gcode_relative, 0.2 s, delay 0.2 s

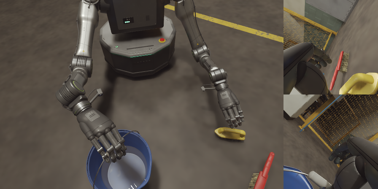R 956 -167 418, 55 18 -82, 58 63 52, 72, tips 18 11 148, 25 100 149, 5 101 149, -15 102 145, -33 104 130. L 788 416 151, 53 36 -77, -84 32 -43, 94, tips 18 0 148, 25 -112 149, 5 -112 149, -15 -113 145, -33 -113 127. Camera 1176 -54 999, -60 2 -80, 12 99 -7

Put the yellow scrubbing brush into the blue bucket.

T1 G91 G1 X-17.9 Y-4.5 Z29.7 A-0.9 B-0.7 C1.5 S93.0
T1 M100 (thumb) -0.1 -4.0 0.1
T1 M100 (index) 0.0 4.4 0.1
T1 M100 (middle) 0.0 4.5 0.0
T1 M100 (ring) 0.0 3.7 0.0
T1 M100 (little) 0.1 2.8 -1.0
T2 G91 G1 X11.4 Y8.4 Z-22.5 A0.0 B0.0 C0.0 S68.6
T2 M100 (thumb) 0.1 -7.6 0.0
T2 M100 (index) -0.1 6.4 0.0
T2 M100 (middle) 0.0 6.3 0.0
T2 M100 (ring) 0.0 6.4 0.0
T2 M100 (little) 0.2 6.6 0.3
